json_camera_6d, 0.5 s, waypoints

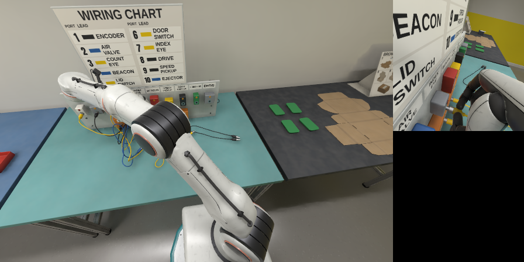R -287 -95 753, -2 33 94, 100 -6 5, 0, tips 24 51 154, 26 79 156, 9 64 89, -15 61 79, -31 60 72. Base. Head -8 49. Camera 1495, 0 -66 -75
{"arm": {"position": [-0.287, -0.095, 0.753], "rotation": [-0.074, -0.942, 0.328, 0.997, -0.062, 0.047], "gripper": 0.000, "thumb": [0.024, 0.051, 0.154], "index": [0.026, 0.079, 0.156], "middle": [0.009, 0.064, 0.089], "ring": [-0.015, 0.061, 0.079], "little": [-0.031, 0.060, 0.072]}, "base": [0.000, 0.000, 0.000], "head": [-0.135, 0.849]}

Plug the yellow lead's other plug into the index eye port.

{"arm": {"position": [-0.287, -0.097, 0.755], "rotation": [-0.074, -0.942, 0.329, 0.997, -0.062, 0.048], "gripper": 0.000, "thumb": [0.026, 0.060, 0.151], "index": [0.028, 0.071, 0.152], "middle": [0.009, 0.064, 0.089], "ring": [-0.014, 0.060, 0.079], "little": [-0.031, 0.060, 0.073]}, "base": [0.000, 0.000, 0.000], "head": [-0.133, 0.849]}
